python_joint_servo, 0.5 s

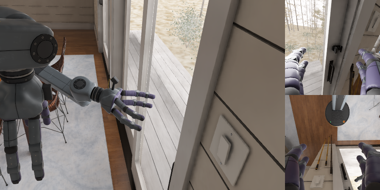R joints -9 146 31 117 -35 77 131, 425 -137 1420, 0 1 -100, -1 100 1, 151, tips 22 -87 176, 22 87 176, -22 87 176, -22 -87 176. L joints 53 66 -73 107 -43 -13 -147, 764 114 1301, 87 -48 -13, -47 -88 11, 151, tips 22 88 176, 22 -88 176, -22 -88 176, -22 88 176. Torso joints 856. Camera 550 -587 1831, 23 81 -53, 97 -23 8
right.servo_j([-0.153, 2.545, 0.545, 2.047, -0.613, 1.345, 2.282])
right.gripper.move(0.151)
right.move_thumb(0.022, -0.087, 0.176)
right.move_index(0.022, 0.087, 0.176)
right.move_middle(-0.022, 0.087, 0.176)
right.move_ring(-0.022, -0.087, 0.176)
left.servo_j([0.923, 1.154, -1.280, 1.869, -0.756, -0.220, -2.559])
left.gripper.move(0.151)
left.move_thumb(0.022, 0.088, 0.176)
left.move_index(0.022, -0.088, 0.176)
left.move_middle(-0.022, -0.088, 0.176)
left.move_ring(-0.022, 0.088, 0.176)
torso.move(0.856)

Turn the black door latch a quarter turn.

right.servo_j([-0.152, 2.545, 0.545, 2.045, -0.612, 1.348, 2.281])
left.servo_j([1.005, 1.107, -1.399, 1.876, -0.727, -0.311, -2.660])
torso.move(0.855)
